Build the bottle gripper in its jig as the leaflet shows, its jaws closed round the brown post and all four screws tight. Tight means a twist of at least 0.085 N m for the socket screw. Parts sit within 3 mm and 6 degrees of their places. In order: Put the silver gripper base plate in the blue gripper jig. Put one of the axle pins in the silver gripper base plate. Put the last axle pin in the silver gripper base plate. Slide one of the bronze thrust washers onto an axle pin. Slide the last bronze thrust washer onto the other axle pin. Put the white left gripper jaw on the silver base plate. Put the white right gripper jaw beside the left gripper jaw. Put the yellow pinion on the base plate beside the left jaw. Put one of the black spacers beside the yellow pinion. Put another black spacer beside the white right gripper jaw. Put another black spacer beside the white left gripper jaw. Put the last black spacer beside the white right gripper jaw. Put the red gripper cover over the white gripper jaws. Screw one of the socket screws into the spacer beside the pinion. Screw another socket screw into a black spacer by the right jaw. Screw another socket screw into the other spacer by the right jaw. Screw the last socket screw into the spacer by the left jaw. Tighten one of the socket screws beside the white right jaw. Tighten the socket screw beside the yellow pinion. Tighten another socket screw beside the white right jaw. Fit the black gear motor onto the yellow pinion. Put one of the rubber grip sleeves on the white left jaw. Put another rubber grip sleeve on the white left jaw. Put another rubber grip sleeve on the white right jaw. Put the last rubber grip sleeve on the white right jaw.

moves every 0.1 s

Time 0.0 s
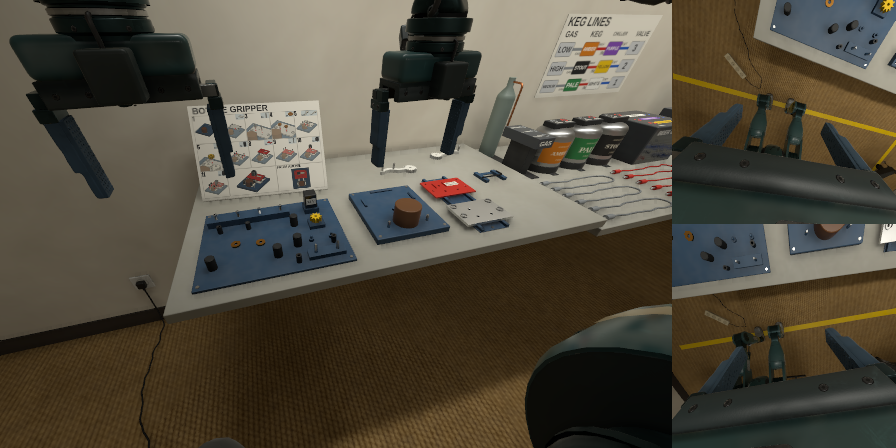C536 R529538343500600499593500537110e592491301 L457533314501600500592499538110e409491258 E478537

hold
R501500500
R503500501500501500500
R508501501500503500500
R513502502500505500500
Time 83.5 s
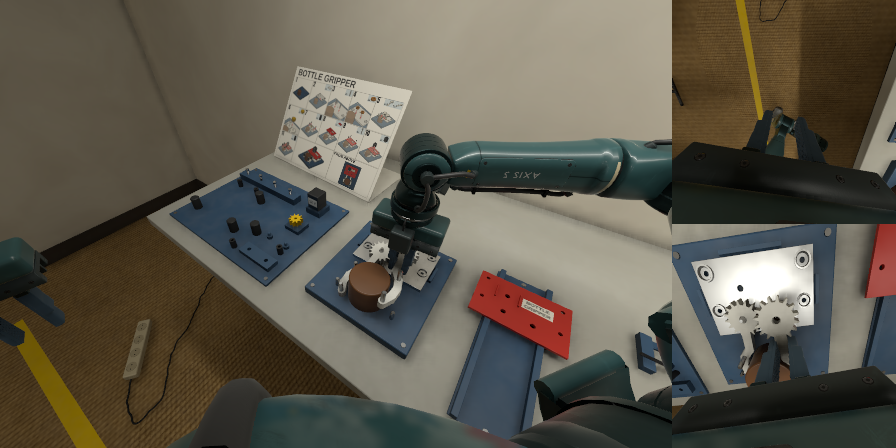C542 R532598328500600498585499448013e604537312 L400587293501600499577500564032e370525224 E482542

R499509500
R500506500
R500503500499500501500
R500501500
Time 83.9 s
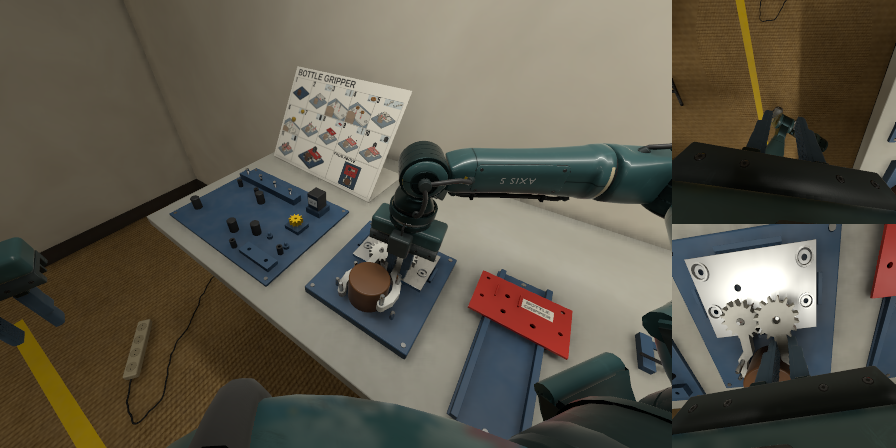C542 R531600328500600498585499448013e604538313 L400587293501600499577500564032e370525224 E482542

R500501500500500500500
R500500500
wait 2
R500501500
R500502500
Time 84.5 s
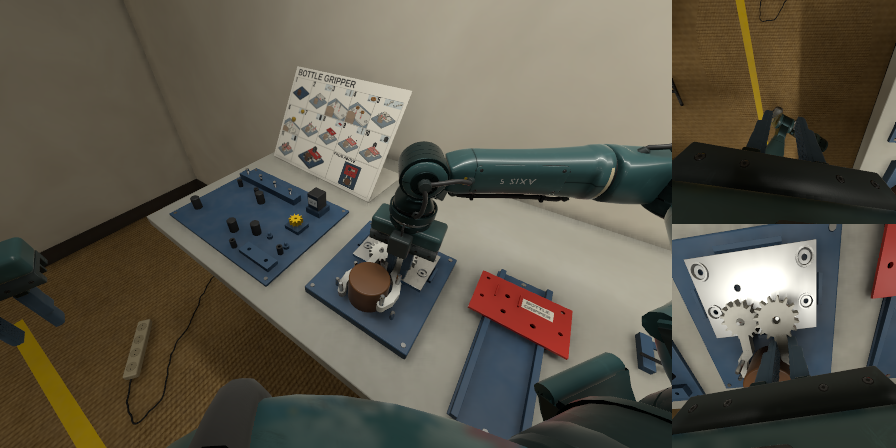C542 R531601328500600498585499448013e604538313 L400587293501600499577500564032e370525224 E482542

R500504500
R500505500
R500504500
R500502500
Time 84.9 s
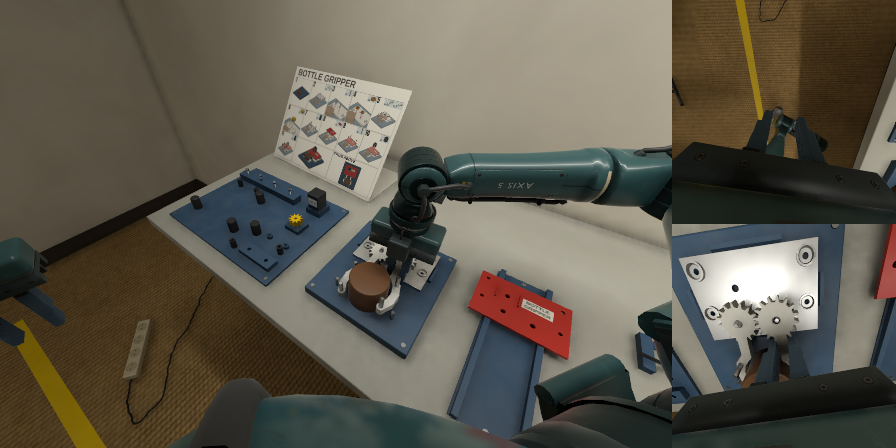C542 R531602328500600498585499448013e604539313 L400587293501600499577500564032e370525224 E482542

R500501500
hold
hold
hold
R500502500
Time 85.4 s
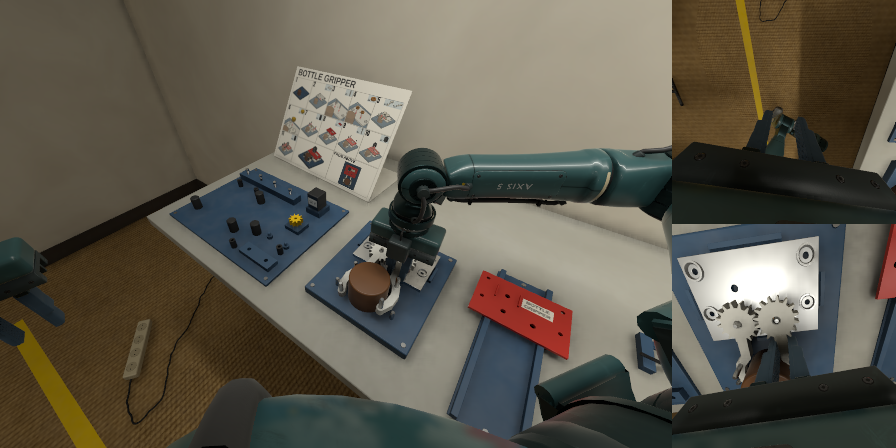C542 R532603328500600498585499448013e604539313 L400587293501600499577500564032e370525224 E482542

R500504500
R500505500
R500505500
hold
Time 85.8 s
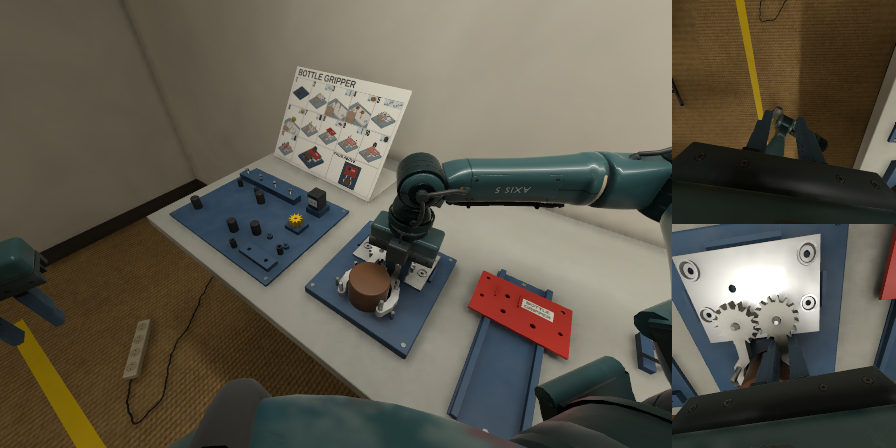C542 R532605328500600498585499448013e604540313 L400587293501600499577500564032e370525224 E482542

hold
hold
R500500500500500500511
hold
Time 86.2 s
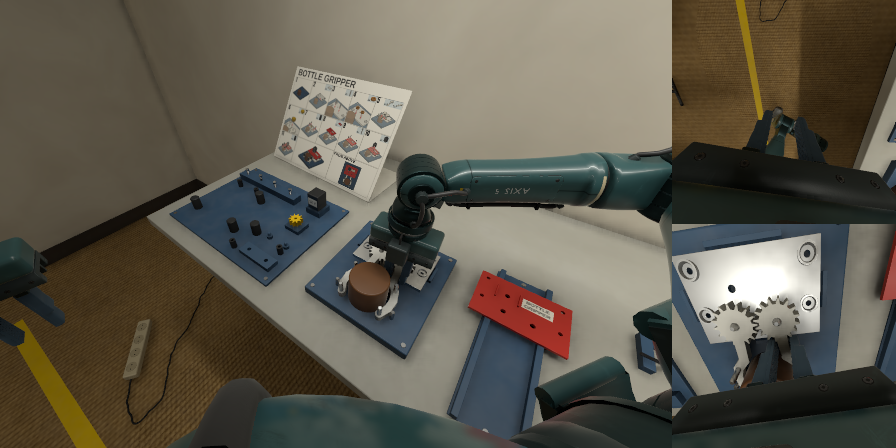C542 R532605328500600498585499448022e604540313 L400587293501600499577500564032e370525224 E482542

hold
hold
R500498500
R500494500
R500484500
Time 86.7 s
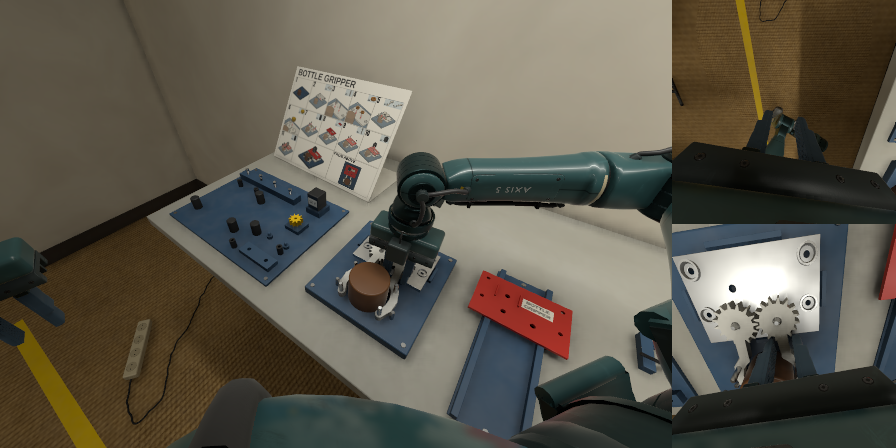C542 R532604328500600498585499448024e604540313 L400587293501600499577500564032e370525224 E482542

R499472501
R493467506500502500500e493486505
R484472513500505500500e483485512
R473482523500507499500
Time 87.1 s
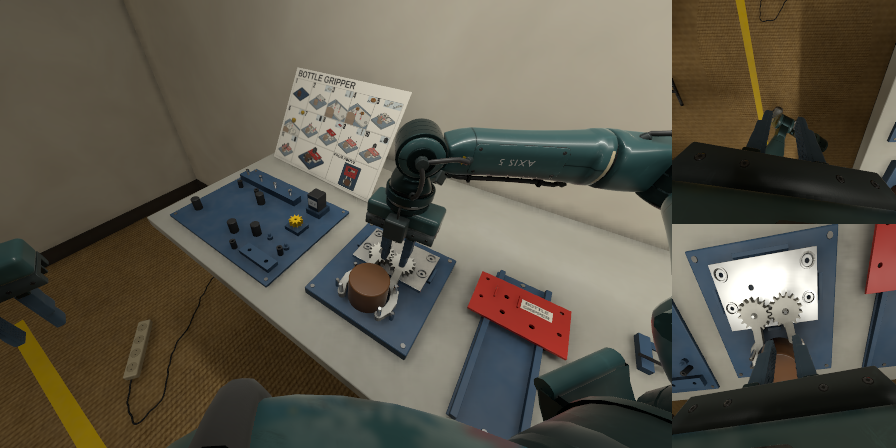C542 R528592331500600498583499445024e601535315 L400588293501600499577500564032e370525224 E482542

R462493532500509499500
R455501537500510500522
R453505539500510501500
R451507541500510501500
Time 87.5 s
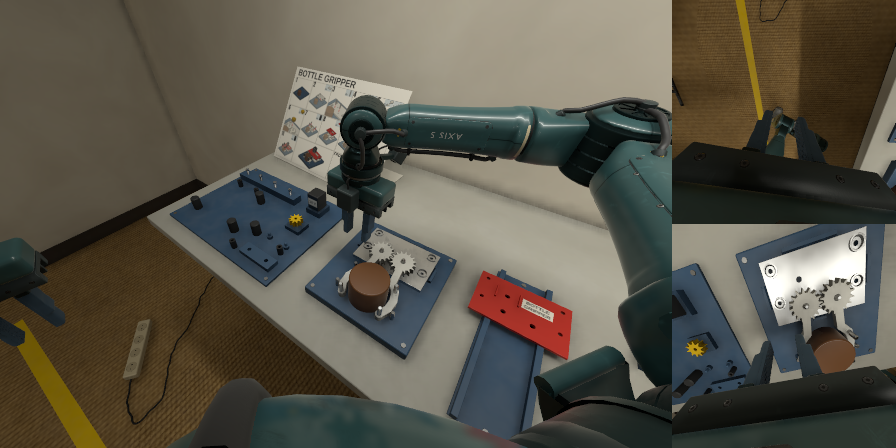C542 R513591344500600498576498435032e581534325 L400587293501600499577500564032e370525224 E482542

R451509541501510500500
R451511541501510500500
R453512540501510500500
R458514535501509500500
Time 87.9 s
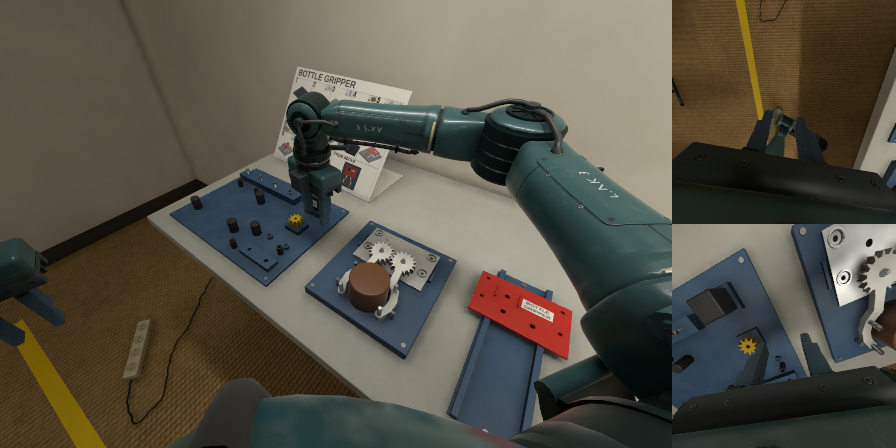C542 R490595364501600497564498423046e555537330 L400587293501600499577500564032e370525224 E482542

R466516528502508500500
R478516520502506501500
R489515511501504501500
R496511505
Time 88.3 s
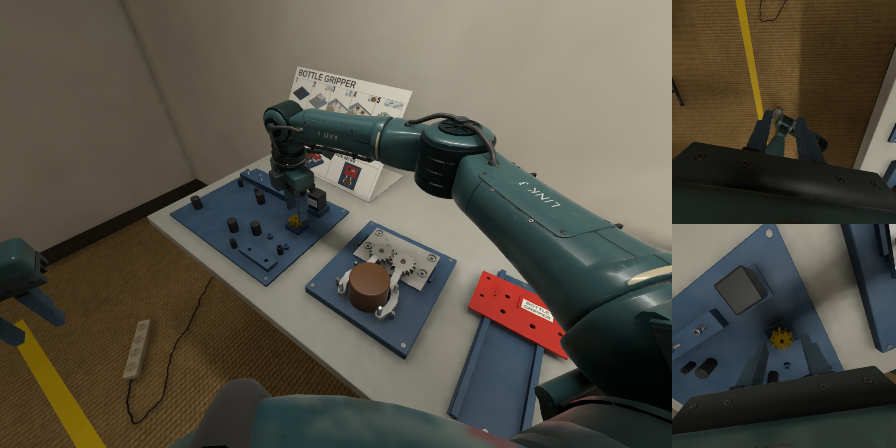C542 R479601372500600498557498418046e539541328 L400587293501600499577500564032e370525224 E482542

R499507502
R500504501
hold
hold
